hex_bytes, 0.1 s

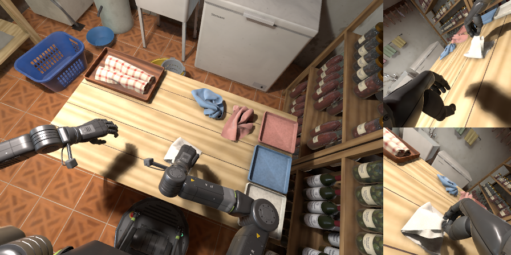R 41 766 182, 6 99 11, 44 -13 89, 0, tips 15 44 122, 22 57 125, 4 52 123, -13 51 121, -27 53 109. L -271 746 248, 14 98 11, -81 17 -56, 36, tips 15 -21 124, 21 -72 125, 4 -73 125, -12 -73 121, -27 -75 109. Base. Camera 858, 9 92 38, 100 -9 0

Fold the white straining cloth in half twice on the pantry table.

80A844815782806802FFF8008008008008008008008008008008008008008008008008008008008008009ED800800800800800800800800800800800800800800800800800800
